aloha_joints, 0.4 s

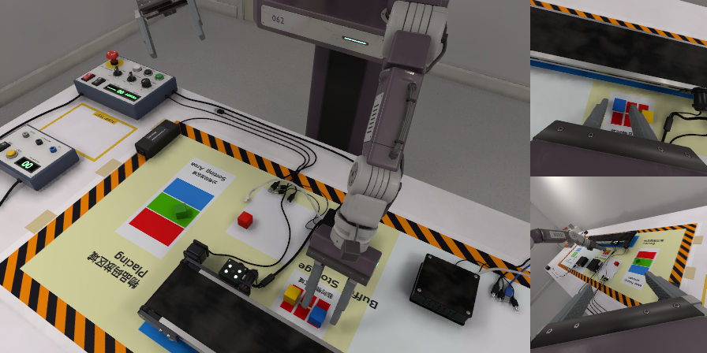R joints 54 36 124 62 66 41, 374 -263 1015, 50 68 -53, 64 -71 -29, 110. L joints 11 85 47 15 22 155, 670 280 784, 46 0 -89, -2 -100 -1, 46. Torso joints 702. Camera 992 347 1456, -59 -35 -73, -52 85 1
[0.192, 1.485, 0.817, 0.254, 0.379, 2.712, 0.42, 0.950, 0.628, 2.172, 1.089, 1.145, 0.708, 1.00, 0.702]

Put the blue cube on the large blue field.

[0.191, 1.580, 0.659, 0.237, 0.441, 2.737, 0.42, 0.950, 0.628, 2.172, 1.089, 1.146, 0.708, 1.00, 0.702]
